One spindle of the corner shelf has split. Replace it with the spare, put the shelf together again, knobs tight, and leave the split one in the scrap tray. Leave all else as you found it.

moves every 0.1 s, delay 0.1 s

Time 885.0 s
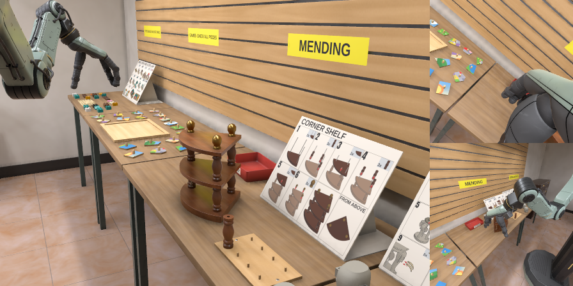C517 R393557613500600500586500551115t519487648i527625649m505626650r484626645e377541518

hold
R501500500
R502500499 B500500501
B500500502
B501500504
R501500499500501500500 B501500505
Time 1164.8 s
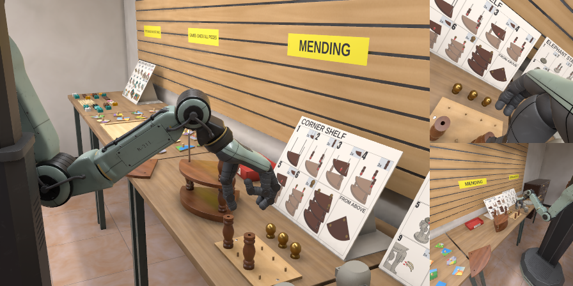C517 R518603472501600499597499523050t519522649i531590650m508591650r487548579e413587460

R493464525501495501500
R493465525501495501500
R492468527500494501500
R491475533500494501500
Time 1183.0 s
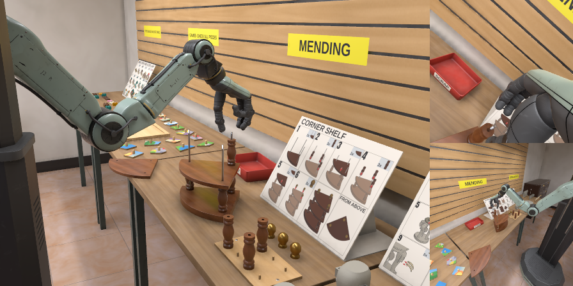C517 R512584566500600499586500551050t520522649i530590650m508591650r486548580e430570501

R500527500
R500527501
R500527500
R500524500
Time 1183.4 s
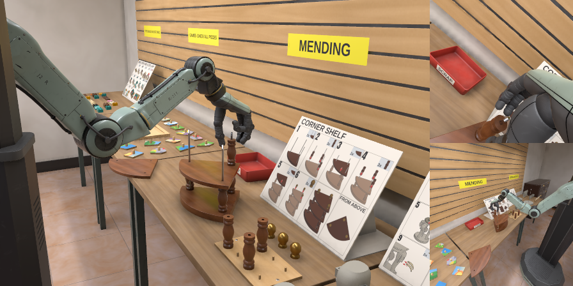C517 R512596566500600500586500551050t520522649i530590650m508591650r486548580e427573498

R500520499
R500513500
R500507500
hold
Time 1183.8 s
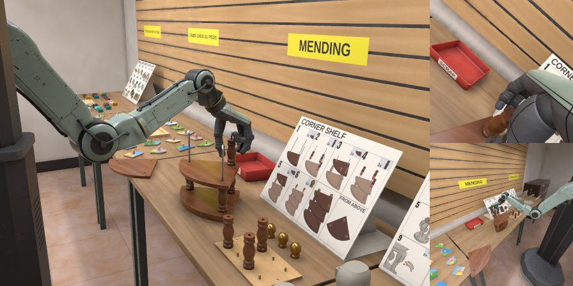C517 R512604566500600500586500551050t520522649i530590650m508591650r486548580e424575497

hold
hold
Rt500505499i500497500m500496499
Rt500509499i500493500m500492499
Rt500511500i500490500m500489500
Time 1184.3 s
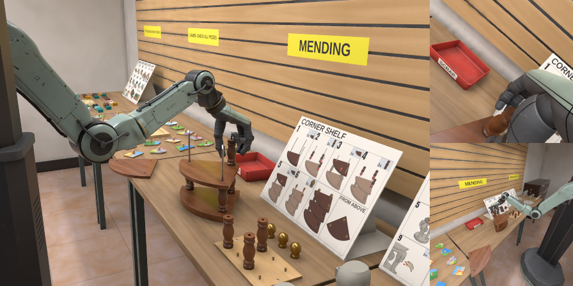C517 R512604566500600500586500551045t520525649i530589650m508589650r486548580e424575497

Rt500510500i500489500m500489500
Rt500508500i500490500m500494500
Rt501511497i500494499m500494498r500500498
Rt503527490i498488496m499488495r500500496
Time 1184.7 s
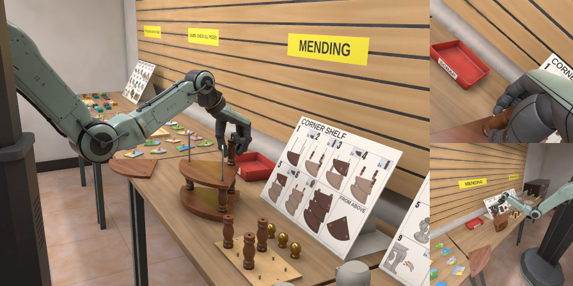C517 R512604566500600500586500551023t520535649i530576650m508577650r486548580e424575497

Rt505542480i497481492m499481491
Rt505542479i497481492m499481491r500500496
Ri498481492r500500497
Rt504541480i498480492m499480491r500500497
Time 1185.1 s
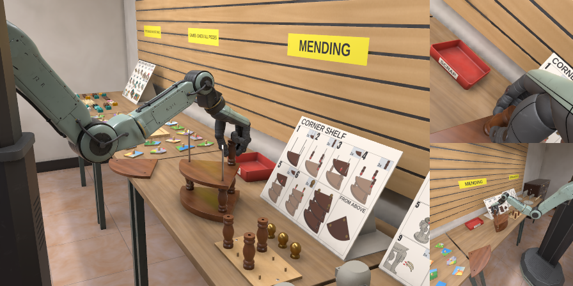C517 R511605566500600500586500551016t521540647i530574649m507574648r486548575e424575496

Rt503538483i498481493m499481492r500501497
Rt502534486i497484495m500483493r500501497
R501497501t502527490i497488496m501488495r500501497
R501493500t502523492i497491497m501490496r500501497
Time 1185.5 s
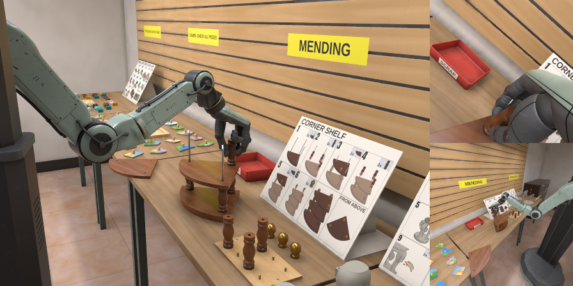C517 R511605566500600500586500551015t520539647i531573649m507574649r486549571e424575496

R501487500t502518494i498493498m501492497r500501497
R501482500t502515495i498495498m501493497r500501498
R501480500t501513496m501494497r500502498
R501479500
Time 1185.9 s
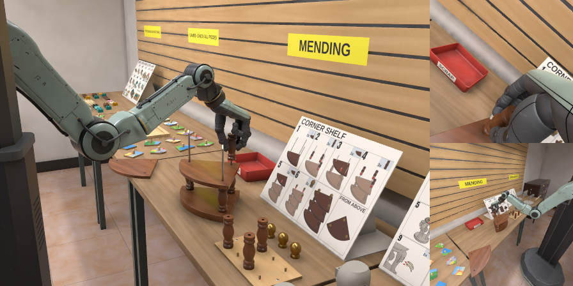C517 R512599566500600500586500551017t519538648i531574649m508574649r486551568e425574497

R501479500t502518494i498492497m500492496r500501500
R500480500t503523492i498490497m499489496
R500480500t503526490i498488496m499488495
R501480500t503528490i498487496m499487495
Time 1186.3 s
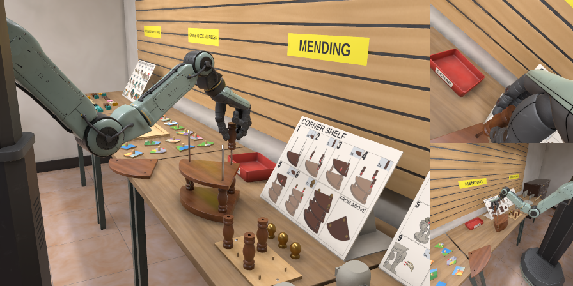C517 R512590566500600500586500551016t520539648i530574649m508574649r486552567e427572499

R501480500t503525491i498489496m500489495
R501480500t503527490i498487496m500487495
R500479500t503525491i498488496m500488495
R500480500t503523492i498489496m500489495
